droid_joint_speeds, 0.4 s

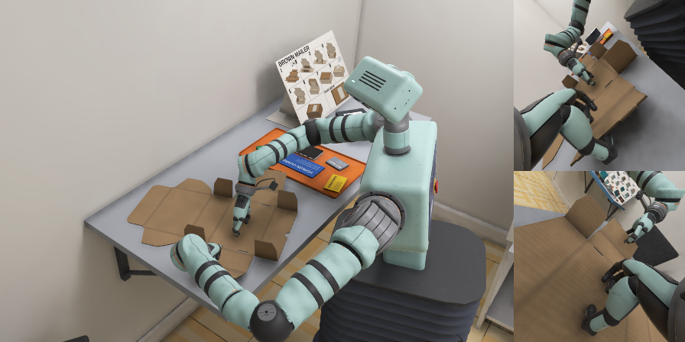R joints 66 33 -60 95 95 -68 -1, 463 32 1, 0 0 -100, 7 100 0, 30, tips 13 10 91, 13 68 91, 5 37 63. L joints 44 67 -37 99 131 -77 -40, 470 236 32, 1 -10 -99, -5 99 -11, 30, tips 13 -10 91, 13 -68 91, 5 -36 62. Torso joints 205. Base. Camera 26 1156 1098, 27 -77 -59, -94 -33 0

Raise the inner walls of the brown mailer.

[0.00, 0.00, 0.00, 0.00, 0.00, 0.00, 0.00, 0.62, 0.003, 0.001, -0.002, 0.000, 0.000, 0.000, 0.000, 0.000, 0.000, 0.26, -0.10, -0.11, 0.20, -0.18, 0.07, 0.43, 0.63, 0.000, 0.000, 0.000, 0.000, 0.000, 0.000, 0.000, 0.000, 0.000, 0.000, 0.000, 0.000, 0.000]
